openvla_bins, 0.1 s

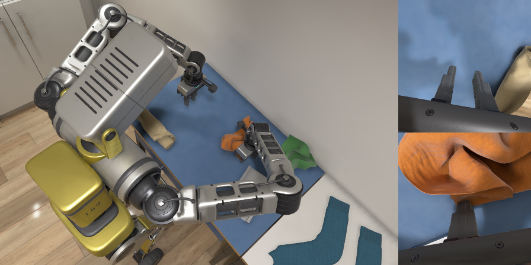R 182 102 1109, -11 51 86, 75 -52 40, 0. L -37 -130 1106, -11 51 85, -67 59 -44, 28. Base. Camera 1789, 11 -52 -85

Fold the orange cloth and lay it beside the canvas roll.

128 128 128 128 128 128 0 128 128 128 128 128 128 64 128 128 128
